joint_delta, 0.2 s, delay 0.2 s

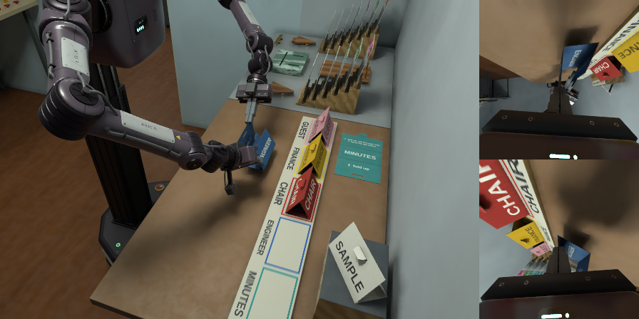R joints 72 55 -117 97 1 9 21, 517 -103 63, 39 73 -56, -82 0 -57, 1. L joints 52 53 -82 104 -27 15 32, 449 13 120, 10 -86 -49, 98 -1 21, 0. Torso joints 779. Base. Camera 727 -888 783, -24 71 -66, 94 33 0

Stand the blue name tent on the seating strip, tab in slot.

R423481497461641487383499 L538418508362406594583499 B500500500
